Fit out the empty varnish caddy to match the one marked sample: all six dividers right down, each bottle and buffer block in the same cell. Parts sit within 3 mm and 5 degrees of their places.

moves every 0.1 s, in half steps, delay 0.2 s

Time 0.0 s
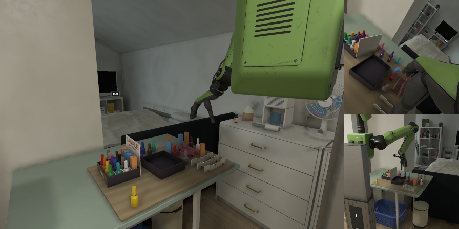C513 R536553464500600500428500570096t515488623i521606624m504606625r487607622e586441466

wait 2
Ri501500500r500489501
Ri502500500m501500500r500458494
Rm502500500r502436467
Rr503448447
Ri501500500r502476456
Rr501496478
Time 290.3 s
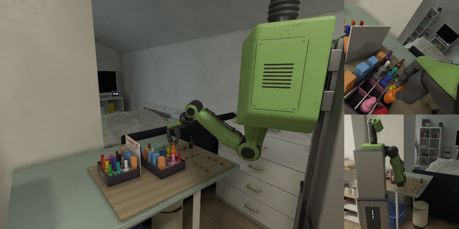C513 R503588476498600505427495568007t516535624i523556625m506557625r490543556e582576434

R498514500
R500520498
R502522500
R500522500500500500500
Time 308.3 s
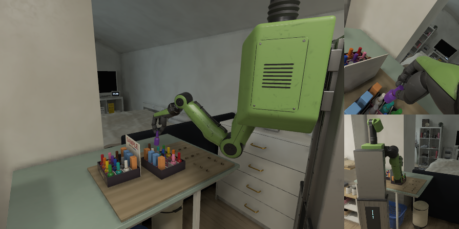C513 R488575476486599509423484561006t515537624i524558625m506557625r490543556e568575434

R532556483487506487500
R515548493491506491500
R504534498493504493500
R500516500
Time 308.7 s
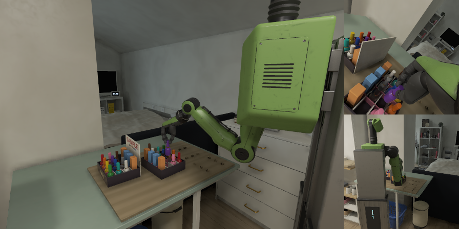C513 R497587471496600500424497565006t515537624i524558625m506557625r490543555e575577430

R498504500
hold
hold
R498502500
R496506500500498500500
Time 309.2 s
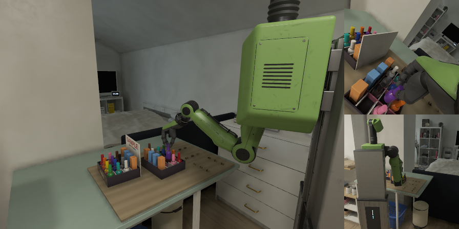C513 R497588471497600499425498566006t515537624i524558625m506557625r490543555e575577430

R496512498
R500518498502498500500
R502520498
R502520498502498500500
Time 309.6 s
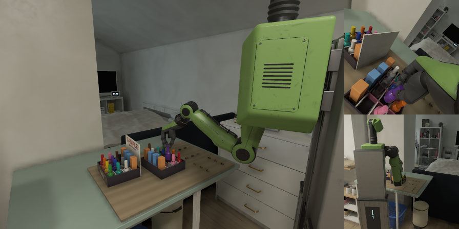C513 R496590471497600499424498565006t515537624i524558625m506557625r490543555e576577429

R500520498502496502500
R498522498
R500520500502498500500
R500516500
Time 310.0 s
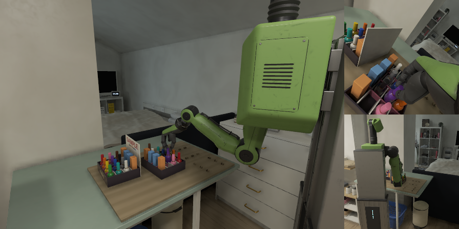C513 R497595471496600501423497563006t515537624i524558625m506557625r490543555e578577427

hold
hold
Ri498493498m500497499
hold
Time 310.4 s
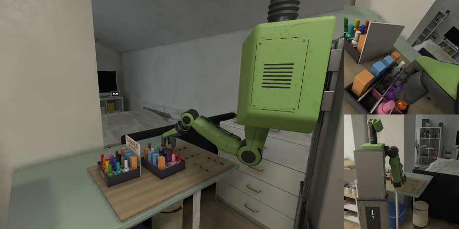C513 R497597471496600501422496562006t515537624i524558625m506557625r490543555e579578427

hold
R500502498502498502500
R500502498504498502500
R500502500
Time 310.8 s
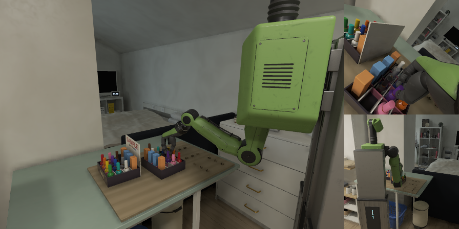C513 R497598471496600502422496562006t515537624i523558626m506557625r490543555e579578426

R500504500
hold
hold
Rt501507498i499495498m500498499
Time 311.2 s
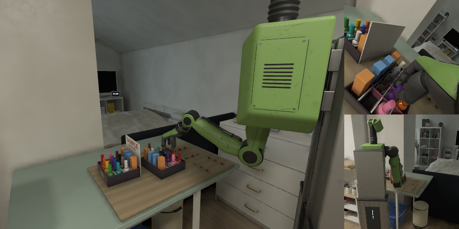C513 R497598471495600503421494561006t515537624i523558626m506557625r490543555e580578426

Rt500502499i500498499m500499499
Rt500499500i500501500m500501500
Rt500498500i500502500m500502500
Rt500497500i500504500m500504500
Rt500496500i500504500m500505500
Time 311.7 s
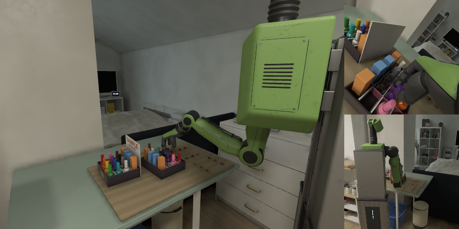C513 R497598471495600503421495562008t515535624i524559626m506558625r490543555e580578426

Rt500494500i500506500m500506500r500498505
Ri500504500r500497506
Rr500497507
Rr500499506
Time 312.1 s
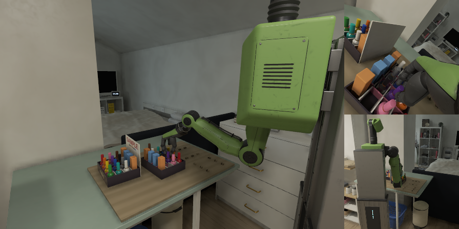C513 R497598471495600503421495562019t515530624i524564626m506564625r490541558e580578426

R500498500500500500500
R500488500498504502500r500501503
R498478504496510504500t500495501i500504500m500505501
R486470517495512506500
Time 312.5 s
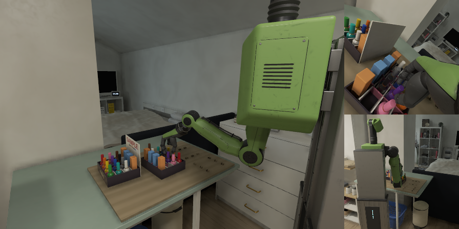C513 R497598471495600502422495562022t515529624i524566625m506565625r490540565e580578426

R471468532497514508500
R455474550497516510500
R444480567497518510500
R441486577495520508500
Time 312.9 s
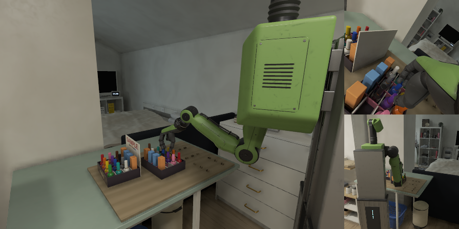C513 R490591477489599500430492571031t514524625i524569625m506570626r490540566e574576432

R441492581493520505500
R442500583493522505500
R447506580492522505500
R456512564490520503500
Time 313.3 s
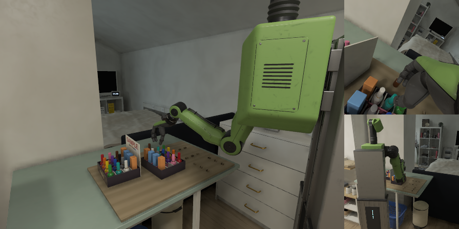C513 R477589495484599497442493581031t514524625i524570626m506570626r490540566e560570444

R468516549490516501500
R481514532492512501500
R490510519494508501500
R497504510498504500500
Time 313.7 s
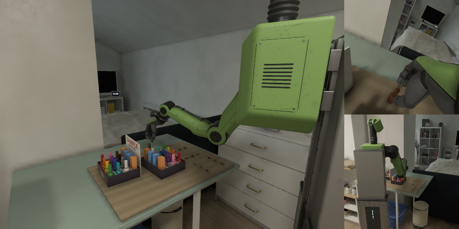C513 R469592505482598491453499588031t514524625i524570626m506570626r490540566e551563451

hold
hold
R500500500
R500502500t501501500i500499500m500498500
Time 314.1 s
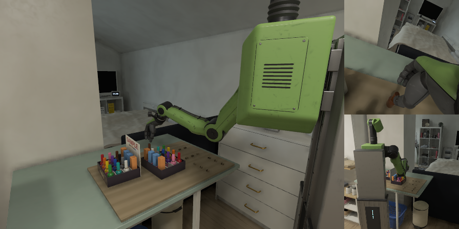C513 R468593507482598491454500589031t514524625i524570626m506570626r490540566e550562452

R500510500
R502520500
R502524500
R500524500
R500520498
